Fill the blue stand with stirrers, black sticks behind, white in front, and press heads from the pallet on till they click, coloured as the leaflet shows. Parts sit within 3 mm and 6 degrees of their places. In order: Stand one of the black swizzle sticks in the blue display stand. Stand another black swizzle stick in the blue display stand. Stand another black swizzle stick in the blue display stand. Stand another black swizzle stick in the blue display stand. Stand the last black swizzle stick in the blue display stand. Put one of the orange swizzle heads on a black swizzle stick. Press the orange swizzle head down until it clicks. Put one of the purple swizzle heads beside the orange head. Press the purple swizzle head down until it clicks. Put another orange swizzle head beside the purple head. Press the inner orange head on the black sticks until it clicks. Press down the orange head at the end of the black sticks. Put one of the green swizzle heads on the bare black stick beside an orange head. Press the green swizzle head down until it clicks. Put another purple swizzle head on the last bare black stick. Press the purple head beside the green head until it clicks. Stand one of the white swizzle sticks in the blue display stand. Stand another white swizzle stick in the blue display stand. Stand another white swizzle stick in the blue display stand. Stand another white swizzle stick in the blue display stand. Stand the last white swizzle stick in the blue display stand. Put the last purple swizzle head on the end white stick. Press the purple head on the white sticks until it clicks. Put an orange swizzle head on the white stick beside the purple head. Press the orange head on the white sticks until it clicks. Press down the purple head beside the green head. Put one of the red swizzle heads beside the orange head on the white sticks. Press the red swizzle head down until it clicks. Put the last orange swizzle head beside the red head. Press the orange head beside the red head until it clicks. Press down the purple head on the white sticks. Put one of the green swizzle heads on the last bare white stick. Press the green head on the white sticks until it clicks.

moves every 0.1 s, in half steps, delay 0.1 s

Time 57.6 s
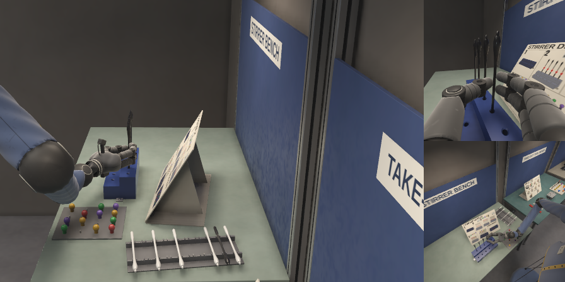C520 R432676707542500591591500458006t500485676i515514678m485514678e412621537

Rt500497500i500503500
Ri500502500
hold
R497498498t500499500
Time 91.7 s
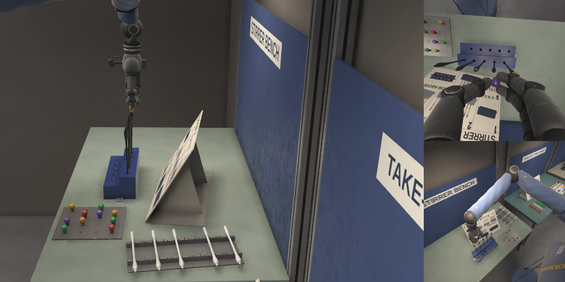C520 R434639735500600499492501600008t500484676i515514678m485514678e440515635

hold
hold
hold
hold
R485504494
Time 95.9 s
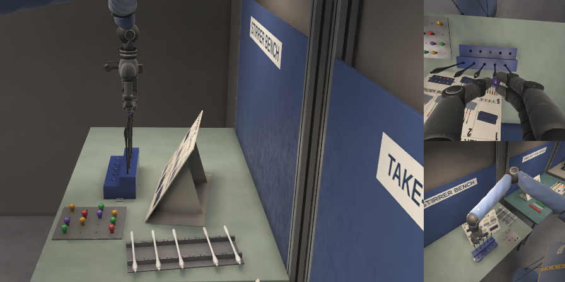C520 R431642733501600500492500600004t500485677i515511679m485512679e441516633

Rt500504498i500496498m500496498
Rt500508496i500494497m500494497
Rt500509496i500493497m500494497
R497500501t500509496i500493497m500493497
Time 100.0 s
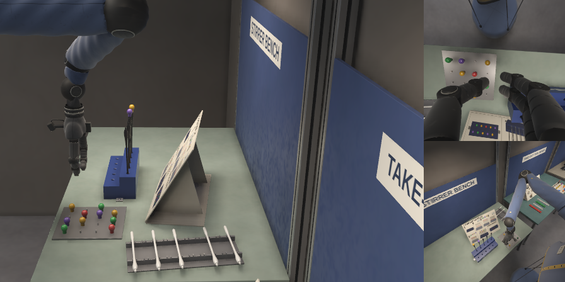C520 R396682663500600500492500600021t500478677i515521678m485521678e448545586

R478592467e499578474
R486572480e496560484
R493552492e496544486
R497528498e497524489
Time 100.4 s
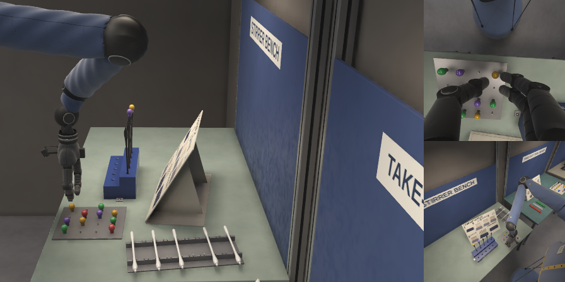C520 R393698658500600500492500600021t500478677i515521678m485521678e448558584

hold
hold
hold
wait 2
R496514502
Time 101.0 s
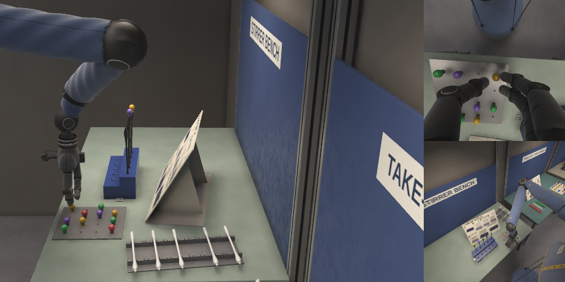C520 R393700658500600500492500600021t500478677i515521678m485521678e448559584

R496528502e495540481
R496530502e492552474
R496522500e493542473
R497514501e495526481
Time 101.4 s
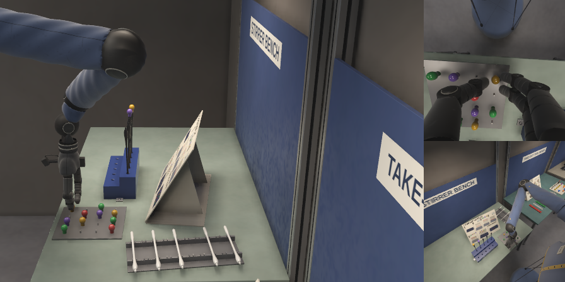C520 R393705658500600500492500600021t500478677i515521678m485521678e447567582

R496506502t500504500i500495500m500495500e496516486
Rt500505500e499506490
Rt500505500i500494500m500494500
Rt500505500i500494500m500494500
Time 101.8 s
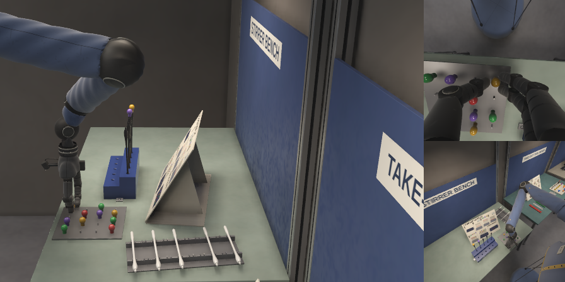C520 R393707658500600500492500600013t500482677i515517678m485517678e446569581

Rt500505500i500494500m500494500
Rt500501499i500499499m500499499
Rt500503498i500498498m500498498
hold
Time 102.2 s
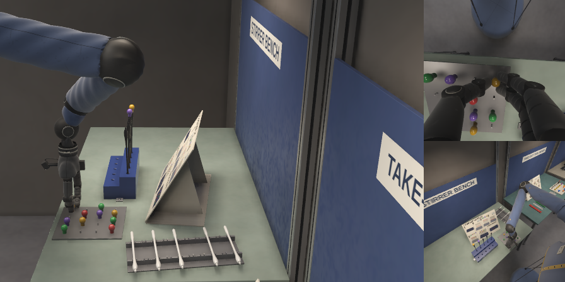C520 R393707658500600500492500600009t500483677i515514678m485514678e446569581

Ri500498499
R497496501
R497490501
R497472501
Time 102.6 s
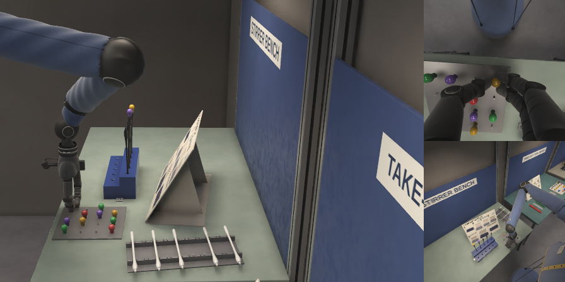C520 R393706658500600500492500600008t500484676i515514678m485514678e446569581

R501450503
R506424510e507442492
R509406521e508426502
R519392536e507416511
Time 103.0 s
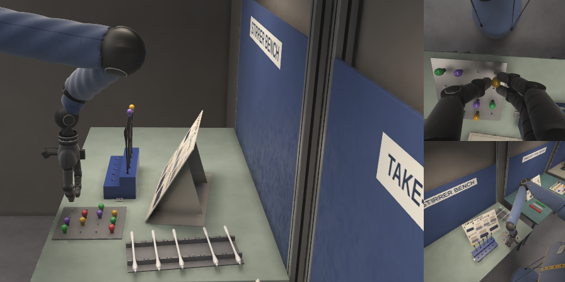C520 R394692660501600500492500600008t500484676i515514678m485514678e448558581

R528386548
R535384559e502406520
R538386566e499408525
R543390570e497416526
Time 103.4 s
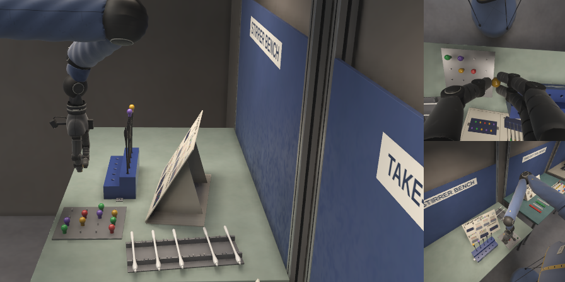C520 R401668671501600500492500600008t500484676i515514678m485514678e448539586

R545396574e495424529
R548402578e494428531
R551406584
R552416590
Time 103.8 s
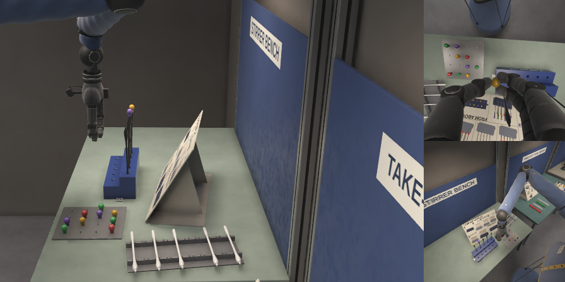C520 R412648687500600500492500600008t500484676i515514678m485514678e447524594

R557424595e491446552
R561440602500500500500e483426571
R564456606e482440580
R559482598e490480575
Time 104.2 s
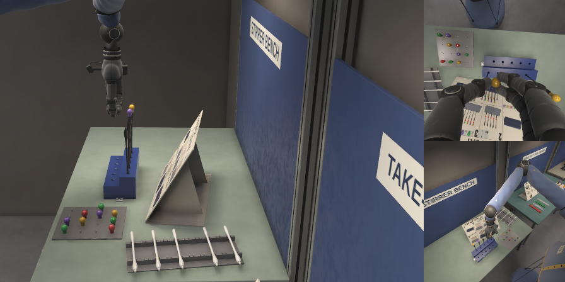C520 R425635708500600500492500600008t500484676i515514678m485514678e443510610

R552504587
R539522564
R526528540
R511520518
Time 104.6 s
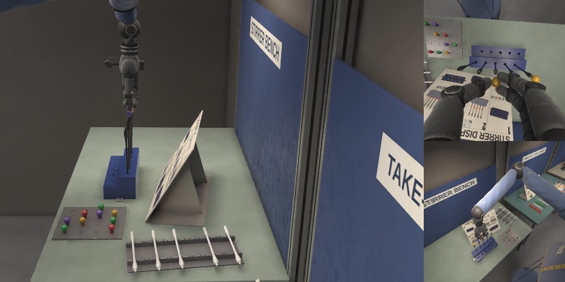C520 R435638722499600499492501600008t500484676i515514678m485514678e443513622

hold
hold
hold
hold
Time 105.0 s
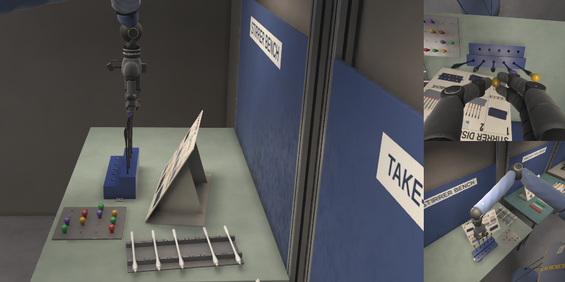C520 R435639722500600500492500600008t500484676i515514678m485514678e443514623

hold
hold
R485506494
R476512486
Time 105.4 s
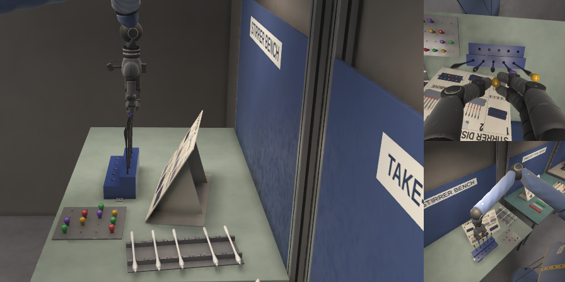C520 R435640722500600500492500600008t500484676i515514678m485514678e443515622

R477514487
R487510495
R496508500
R501508503
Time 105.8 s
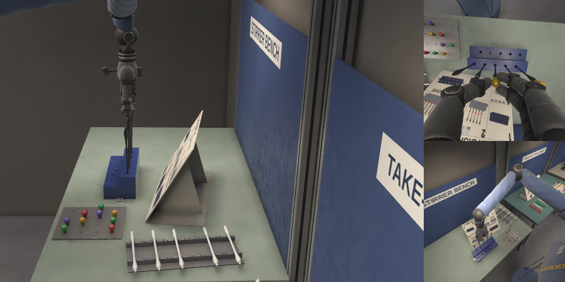C520 R432643720500600500492500600008t500484676i515514678m485514678e444517621

R502508504
R499506502
R497504501
Re500498500
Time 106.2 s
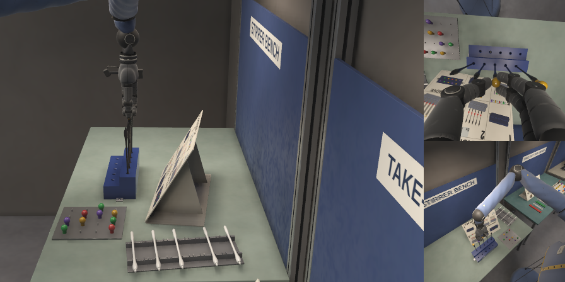C520 R433644720500600500492500600008t500484676i515514678m485514678e444518622

R497498501
R496496502
R495496509
R495494513
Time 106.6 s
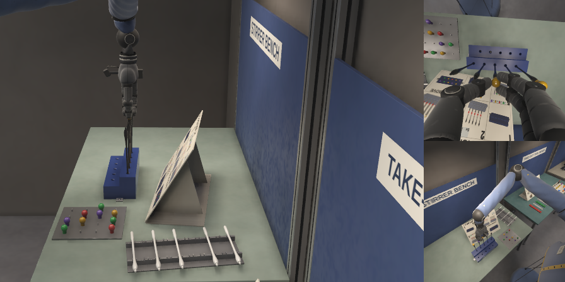C520 R433644721500600500492500600008t500484676i515514678m485514678e444516623

hold
R498496503
hold
hold
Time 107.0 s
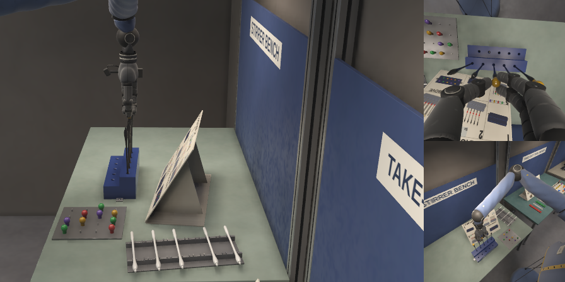C520 R432644722500600500492500600008t500484676i515514678m485514678e443516623

hold
hold
R496500502t500506498i500496499m500496499
R497504501t500509497i500494498m500494498
R496502495t500510496i500493498m500493498
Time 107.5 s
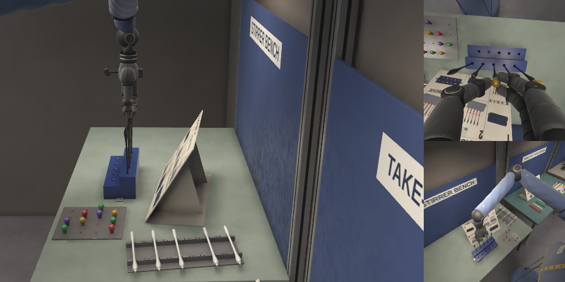C520 R433644722500600500492500600007t500485676i515514678m485514678e443517624

R497500489t500507497i500495498m500495498
R496500491t500502499i500499499m500498499
Rt500498500i500501500m500501500
Rt500497500i500503500m500502500
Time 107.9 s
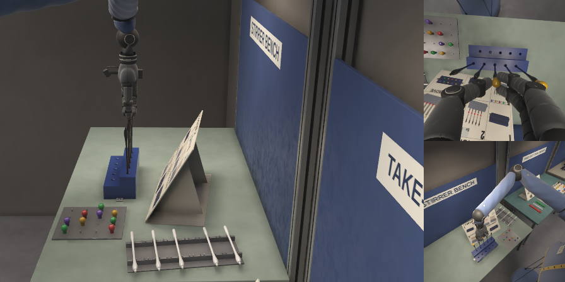C520 R433644720500600500492500600008t500484676i515514678m485515678e444517622

Rt500497500i500503500m500503500
hold
hold
R496490500i500501500m500501500
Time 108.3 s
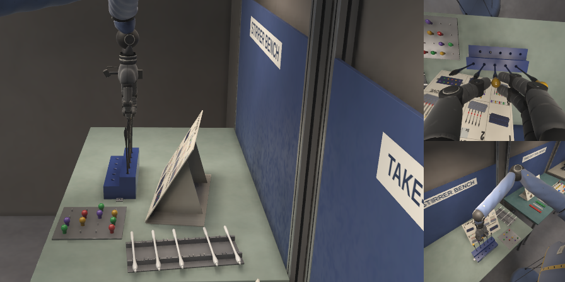C520 R432645721500600500492500600014t500481676i515517678m485517678e444517622

R497484501t500503500i500497500m500497500
R497486501i500496500m500496500
Rt500504500m500496500
Rt500504500i500496500m500496500
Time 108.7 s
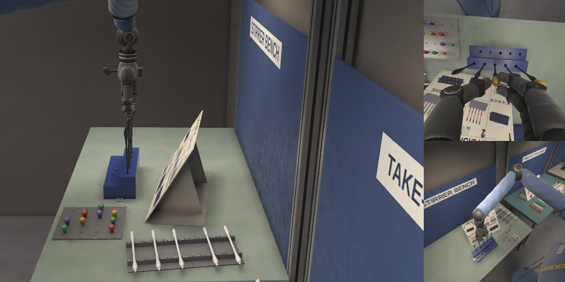C520 R432643720500600500492500600008t500484676i515514678m485514678e444516621

Ri500496500m500496500
R496498502t500499500i500496500m500499500
Rt500498500i500495500m500501500
Ri500495500
Rt500504499i500498499m500497499
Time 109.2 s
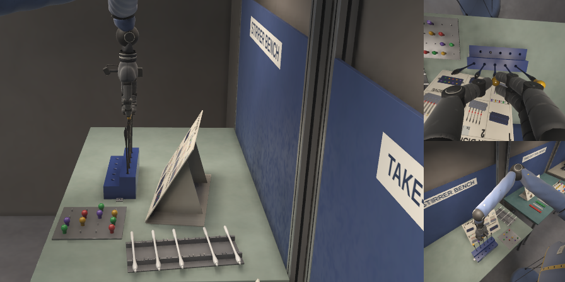C520 R432643721500600500492500600006t500484676i515510678m485513678e444516622

Rt500508498i500498498m500494498
Rt500507498
R497502501t500506498i500497498m500494498
R497504501
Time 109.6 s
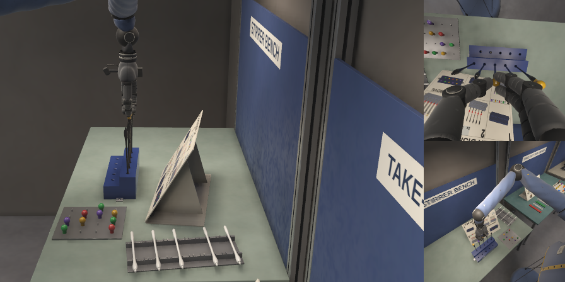C520 R432643721500600500492500600002t500486676i515508677m485513678e444516622

R497510501t500506498m500493498
R497514501t500507497m500492497
R497516501t500508497i500497500m500491497
R497516501
